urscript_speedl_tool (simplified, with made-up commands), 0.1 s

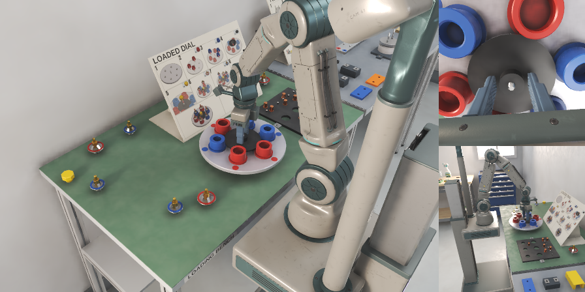R 77 809 1012, 1 100 0, 36 0 93, 41. Base. Camera 885, 0 64 76, 100 0 0

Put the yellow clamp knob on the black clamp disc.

speedl(in_tool([0.010, -0.011, -0.065, 0.00, 0.00, 0.00]), a=5)
rq_move(159)
set_base([0.000, 0.000, 0.00])
